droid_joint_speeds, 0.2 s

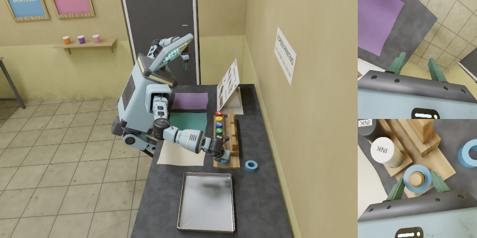R joints 111 106 -87 73 127 -78 -86, 328 -698 41, 36 37 -86, 72 -69 0, 67. L joints 155 66 -98 123 -68 100 -121, 402 301 183, 0 0 -100, 0 100 0, 60. Torso joints 309. Base. Camera -111 -1704 1112, 16 80 -58, 96 -26 -9

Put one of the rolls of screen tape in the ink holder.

[-0.01, -0.01, -0.07, 0.00, 0.04, 0.06, -0.04, 0.48, 0.00, 0.00, 0.00, 0.00, 0.00, 0.00, 0.00, 0.46, 0.000, 0.000, 0.000, 0.00]
